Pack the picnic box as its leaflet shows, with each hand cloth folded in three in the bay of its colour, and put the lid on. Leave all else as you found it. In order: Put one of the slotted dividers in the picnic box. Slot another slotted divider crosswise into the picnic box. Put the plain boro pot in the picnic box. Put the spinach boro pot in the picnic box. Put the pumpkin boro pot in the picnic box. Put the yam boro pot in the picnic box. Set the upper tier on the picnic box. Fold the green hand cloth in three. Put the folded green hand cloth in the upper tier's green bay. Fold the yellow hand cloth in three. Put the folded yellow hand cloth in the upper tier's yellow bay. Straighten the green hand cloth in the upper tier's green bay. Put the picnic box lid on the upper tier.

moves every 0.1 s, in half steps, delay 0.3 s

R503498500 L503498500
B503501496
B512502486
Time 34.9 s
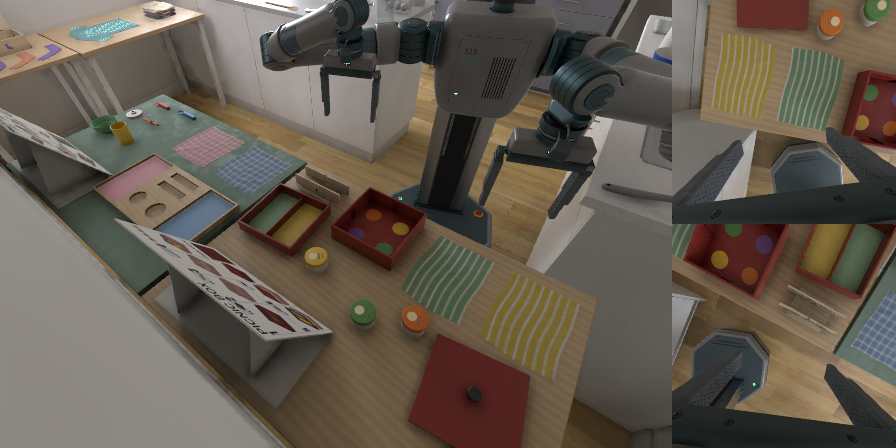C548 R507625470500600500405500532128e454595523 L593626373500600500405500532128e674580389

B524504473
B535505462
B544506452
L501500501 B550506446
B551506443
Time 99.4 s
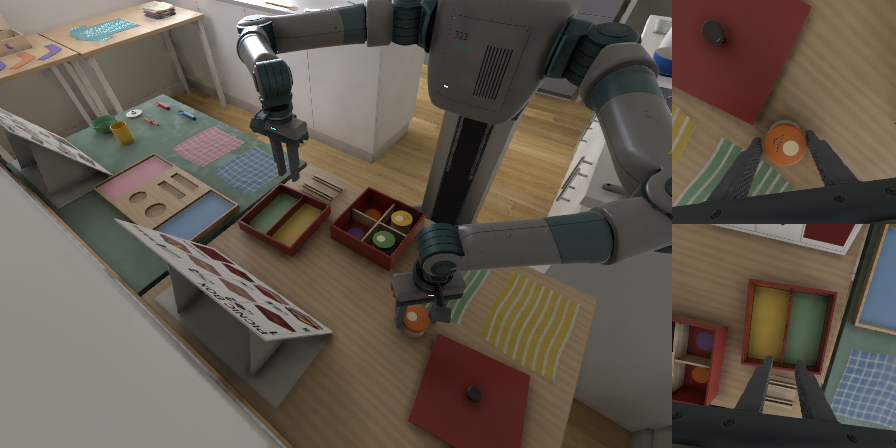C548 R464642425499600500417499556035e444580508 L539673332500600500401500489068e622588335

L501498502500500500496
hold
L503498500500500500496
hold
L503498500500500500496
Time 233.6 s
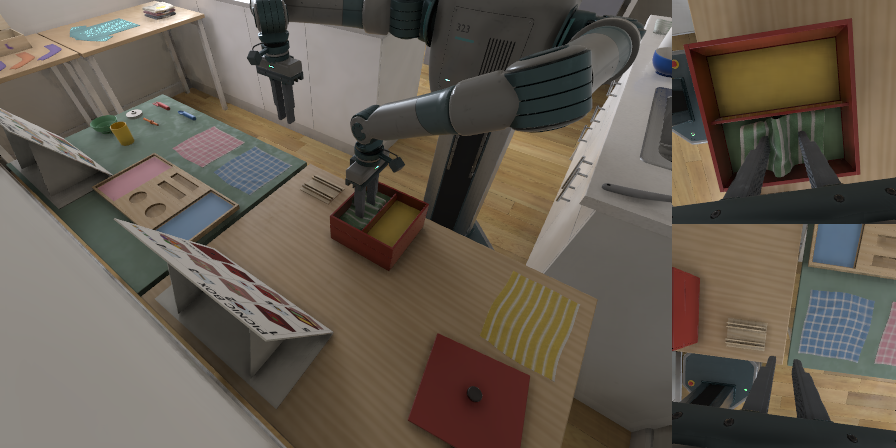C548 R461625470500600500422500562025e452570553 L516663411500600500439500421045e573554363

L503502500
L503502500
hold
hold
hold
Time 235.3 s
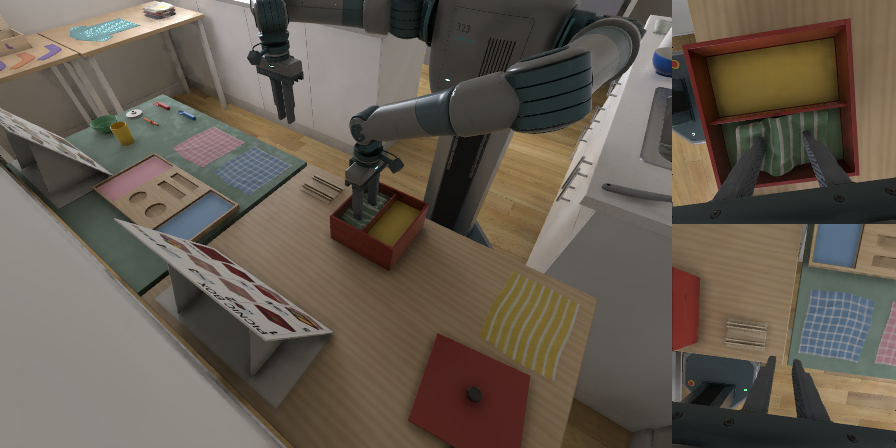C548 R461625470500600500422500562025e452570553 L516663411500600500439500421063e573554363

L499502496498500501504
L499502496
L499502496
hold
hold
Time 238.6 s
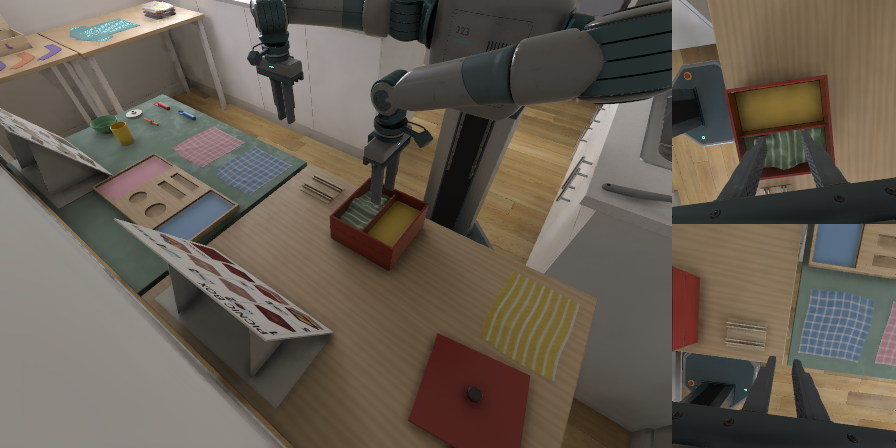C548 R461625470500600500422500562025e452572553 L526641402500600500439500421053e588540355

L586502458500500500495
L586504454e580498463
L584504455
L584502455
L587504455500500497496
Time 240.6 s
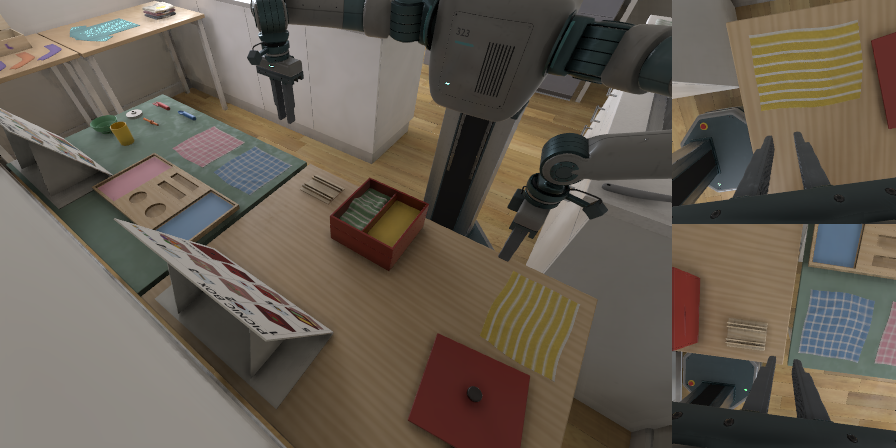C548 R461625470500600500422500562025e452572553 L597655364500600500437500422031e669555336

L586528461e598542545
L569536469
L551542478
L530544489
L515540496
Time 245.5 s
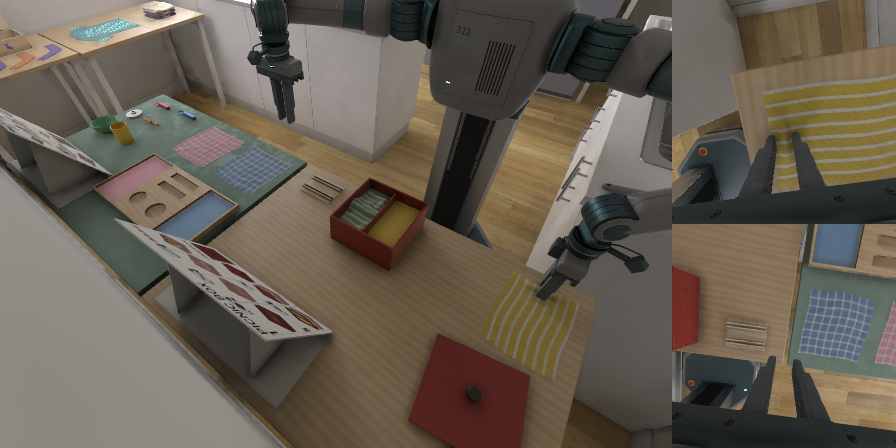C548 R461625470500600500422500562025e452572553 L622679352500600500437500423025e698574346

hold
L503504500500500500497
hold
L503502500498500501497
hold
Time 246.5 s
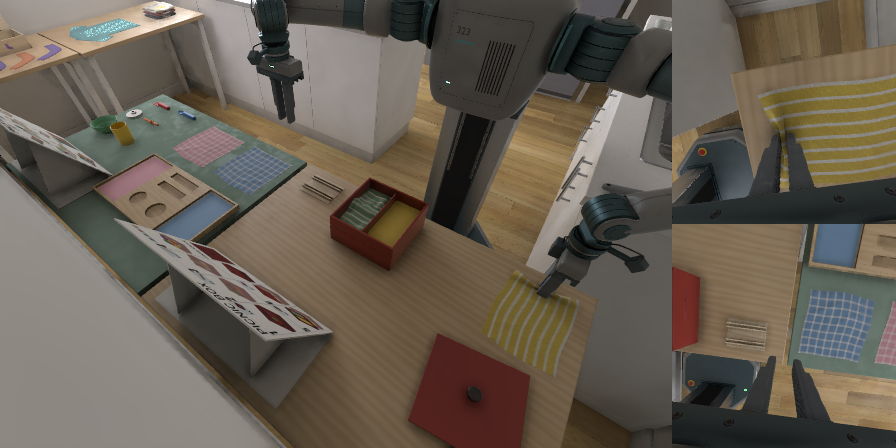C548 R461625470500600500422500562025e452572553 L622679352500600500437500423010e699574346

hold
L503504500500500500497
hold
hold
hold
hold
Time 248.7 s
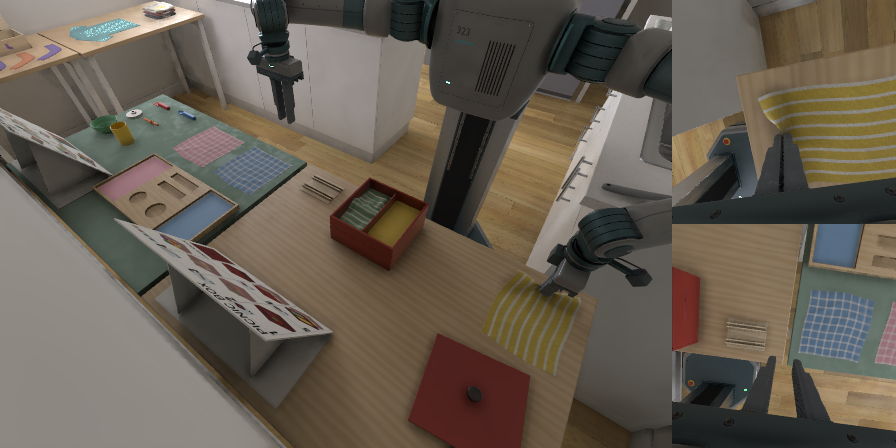C548 R461625470500600500422500562025e452572553 L621674350512598516439520424002e690571342

L489488489519500485500
L490490490519500485500
L491492489520500484500e435502482
L490492487520500484500
L489494486520500484500
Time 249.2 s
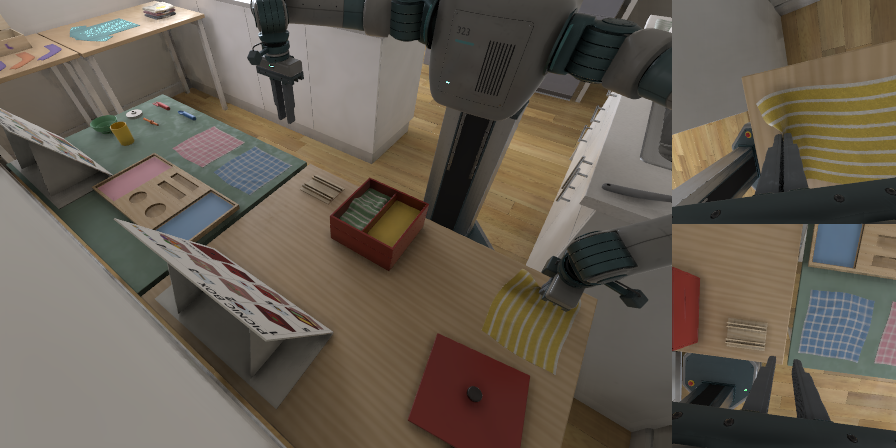C548 R461625470500600500422500562025e452572553 L618671347524592530442539428002e679571337

L489496486518502484500
L489498483518502484500
L488502481518500484500
L485506481520500484500
L485506481520500484500
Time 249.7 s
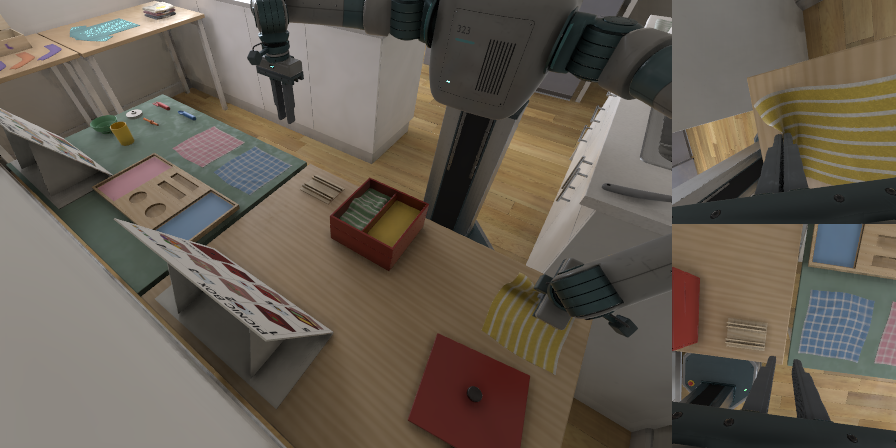C548 R461625470500600500422500562025e452571553 L615669344535583544448556436002e665572334

L485506481520500484500
L486508483519500485500
L488512481518500484500
L490512485515502486500
L491512489511502489500
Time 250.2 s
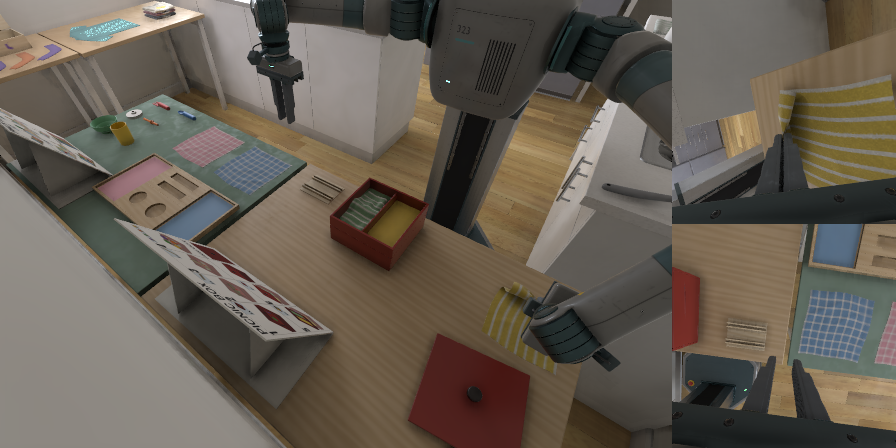C548 R461625470500600500422500562025e452571553 L612671339545570556456572446002e649578333

L493508495509500493500
L498504497506500495500
hold
hold
hold
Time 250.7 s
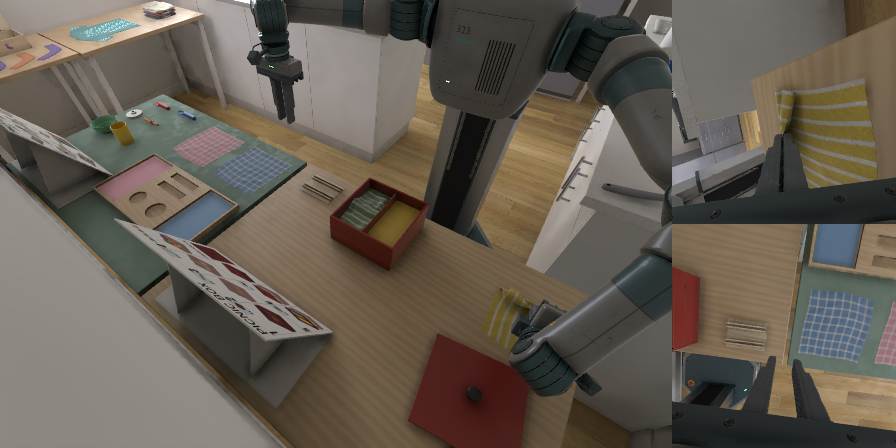C548 R461625470500600500422500562025e452571553 L609673337551559563463581454002e636587334

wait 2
L502500503502500499500
L504502505
L506502508503500498500
L507502509503500498500
L507500509503500498500
L506500508503500498500
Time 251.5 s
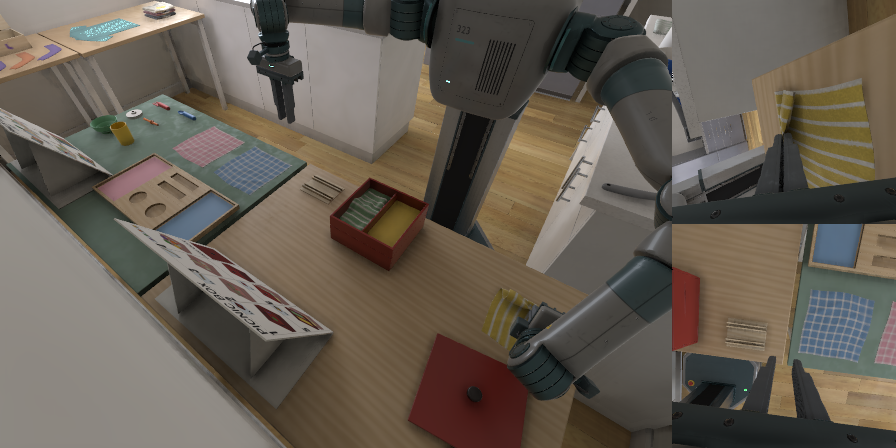C548 R461625470500600500422500562025e452571553 L609673336552558564464582455002e634588334

L505500506
hold
hold
hold
L501498502500500500515
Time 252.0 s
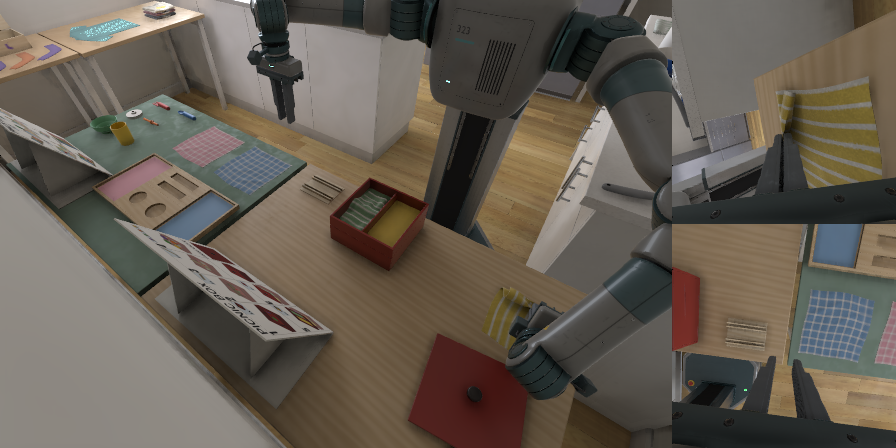C548 R461625470500600500422500562025e452571553 L611674338553555565466583457002e634590335

L502498499500500500504
L502496499500500500505
L500496497
L499494498500500500506
L498494497
L496494495500500500507
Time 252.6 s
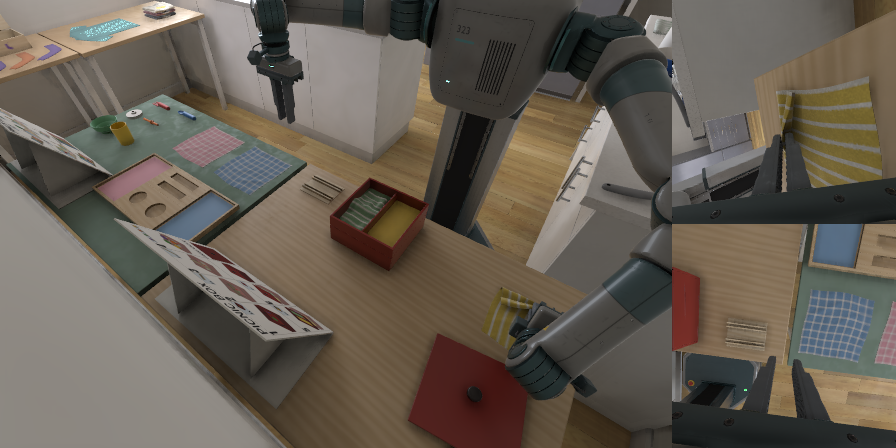C548 R461625470500600500422500562025e452571553 L611674338553555565466584457009e634590335

L494492492
L491490489498500501504
L492488486497500502500
L488486481494500505500
L485484474491500507500
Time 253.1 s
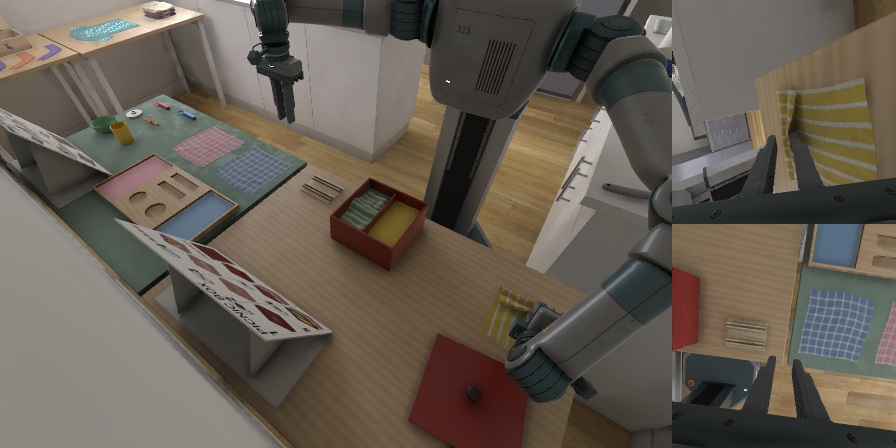C548 R461625470500600500422500562025e452571553 L610673337553555565466584457022e632590335

L479482470489500511500
L478480472487500513500
L477482474484500512504e498468494
L479488476483500514500
L481494479480500516500
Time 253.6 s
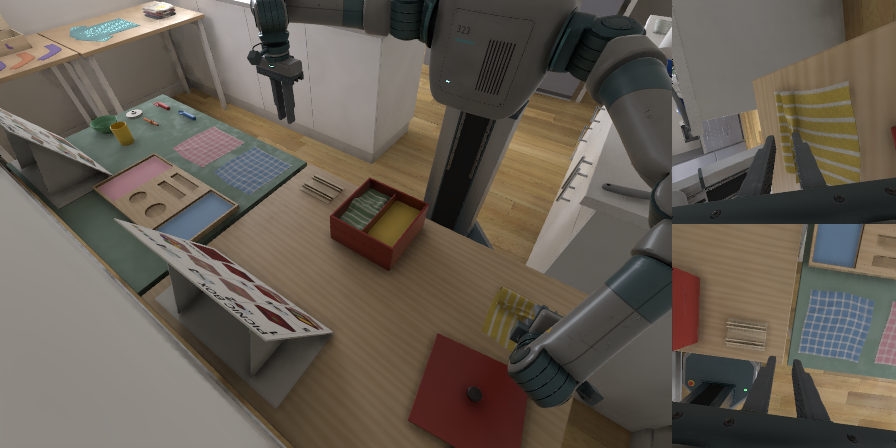C548 R461625470500600500422500562025e452571553 L606670332550560562462580453026e631587335

L486498483475500520497
L490502487472500522500
L493504488471500525500
L493504488471500525500
L492502486471500525500
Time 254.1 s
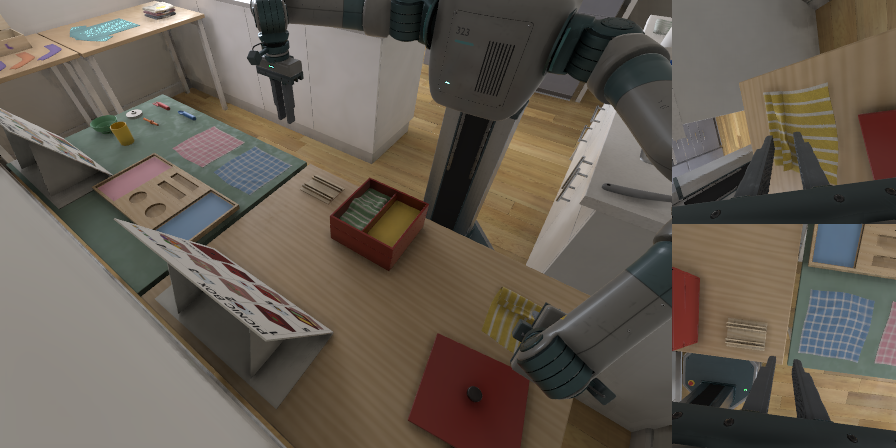C548 R461625470500600500422500562025e452572553 L601668327543574552454568443027e636579333

L490502487471500525500
L489500486471500525500
L490500487470500523500
L489500486470500523500
L490500487473500524500e552480508
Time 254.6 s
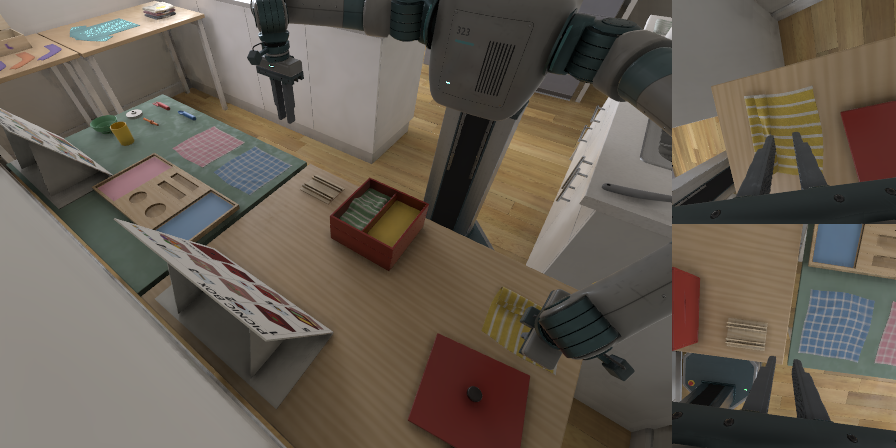C548 R461625470500600500422500562025e452572553 L599669323528590534443544430027e651571332

L489500486473500524500
L490500487474498523500
L491500489478500520500
L495500494484500515500
L496500495487500510500
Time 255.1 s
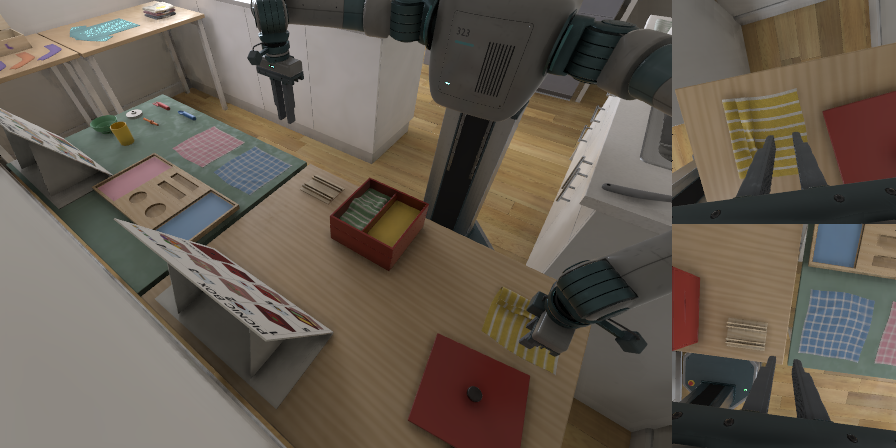C548 R461625470500600500422500562025e452572553 L596670320511599512438516423027e663567334

hold
L500498500497500502500
hold
hold
hold
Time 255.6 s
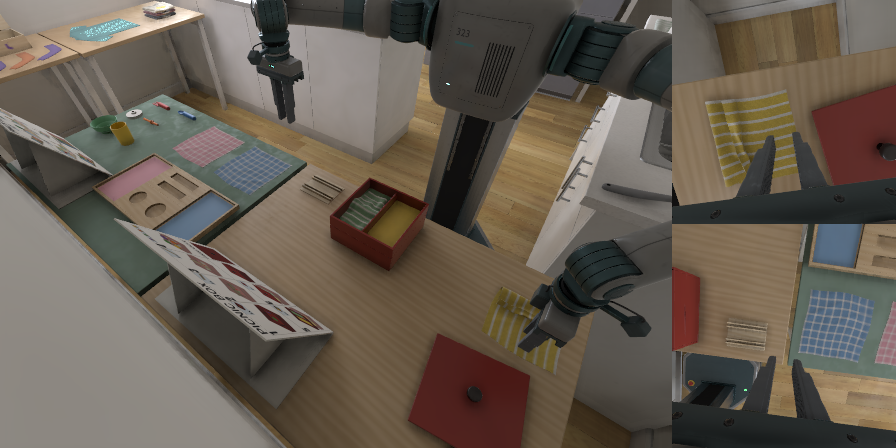C548 R461625470500600500422500562025e452572553 L595670318500600500437500422027e670567335

hold
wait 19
L502498509500500500503
L504498518500500500494
L507498535500500500494
L509498551500500500494
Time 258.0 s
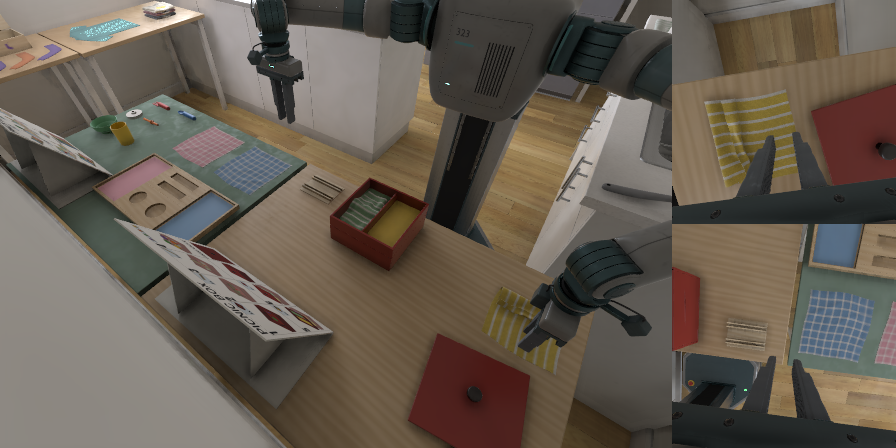C548 R461625470500600500422500562025e452572553 L595670318500600500437500422027e671567335

L511498563500500500494
L510496565500500500495
L510494565500500500494
L510492565500500500497
L513496569500500500496e507496502
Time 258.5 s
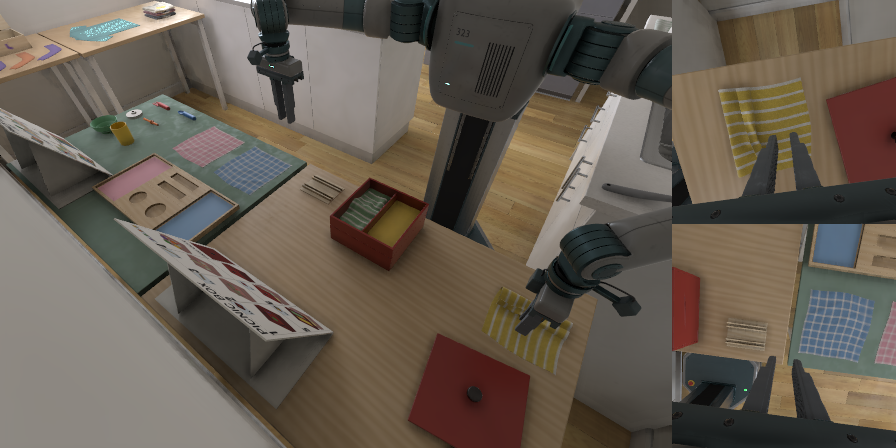C548 R461625470500600500422500562025e452572553 L596670328500600499437499422019e673567336

L515502567500500500497
L511510553501500502497
L507518532
L503526513
L502530506502500499497
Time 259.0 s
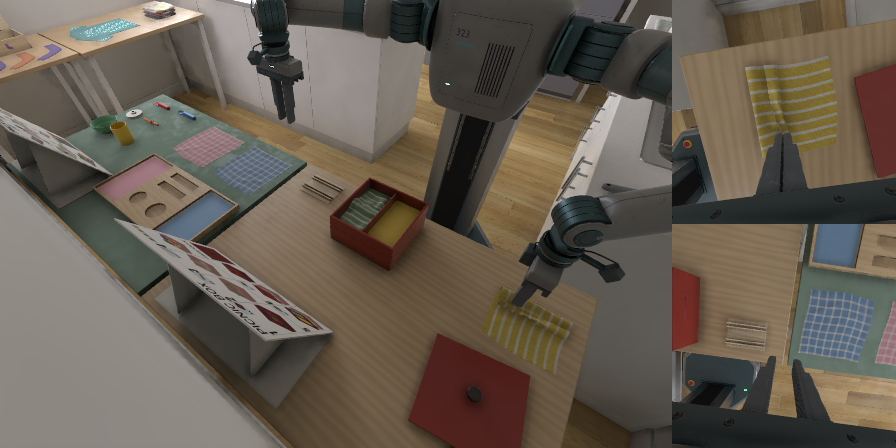C548 R461625470500600500422500562025e452572553 L599669342500600499437499422000e676566337

L501528502
L502522503
L501516502
hold
L500504500
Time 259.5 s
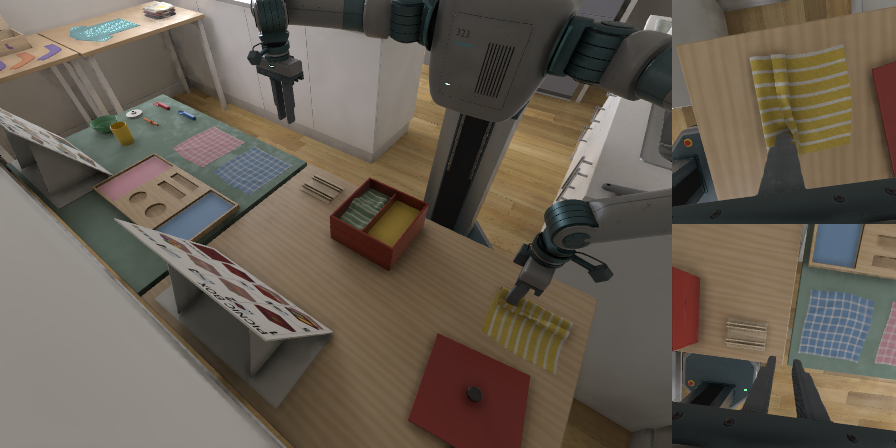C548 R461625470500600500422500562025e452572552 L599675345500600500437500422000e675569336

hold
L501500502
hold
hold
L500500500
L499500496
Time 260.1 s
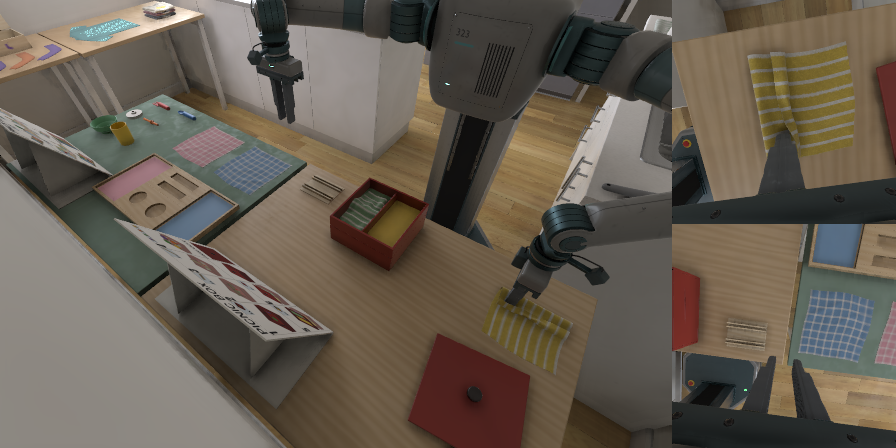C548 R461625470500600500422500562025e452572553 L599677345500600500437500422000e674571336

L497500492
L496500488
L495500487
L495500484
L495500484
L495498481
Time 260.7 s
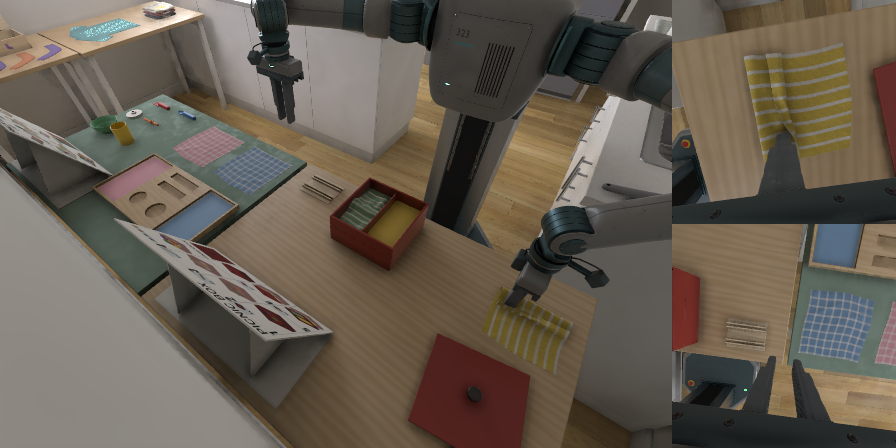C548 R461625470500600500422500562025e452572553 L598677343500600500437500422000e674571336

L494498482
L494498482
L498500484
L504500482
L512498483
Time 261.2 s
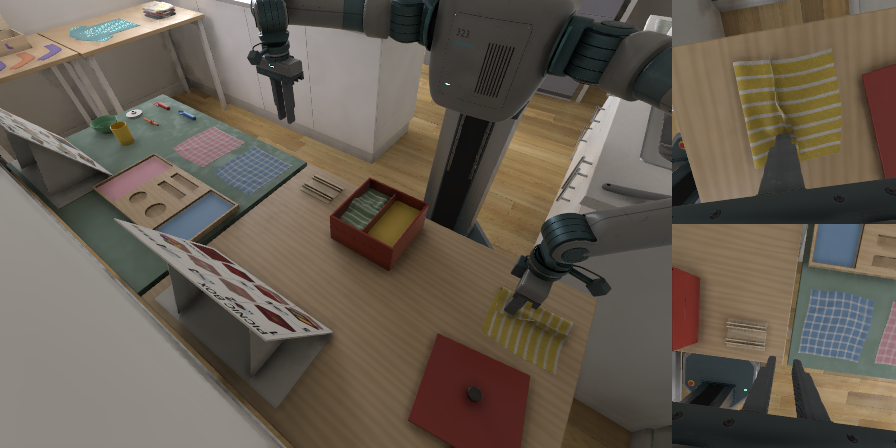C548 R461625470500600500422500562025e452572553 L597677339500600500437500422000e672571336

L518496484
L519496485
L520496487
L520498487
L522500486
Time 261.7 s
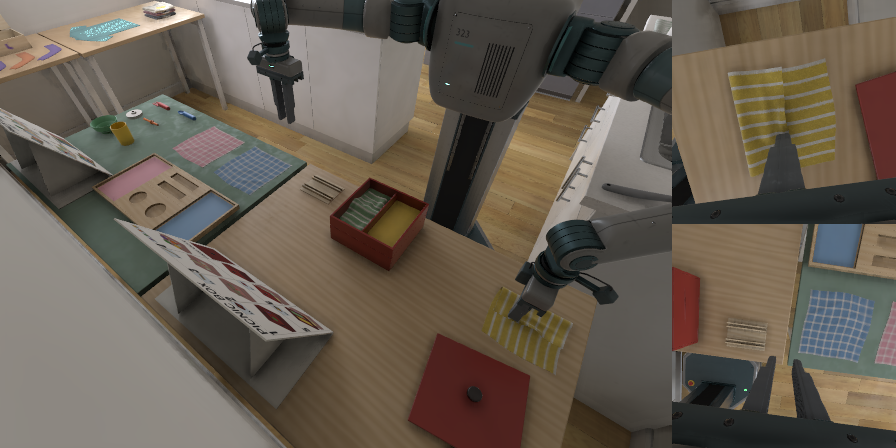C548 R461625470500600500422500562025e452572553 L598677335500600500437500422000e673571336

L522500486
L522500486
L520500487
L520500487e511498504
L520500487
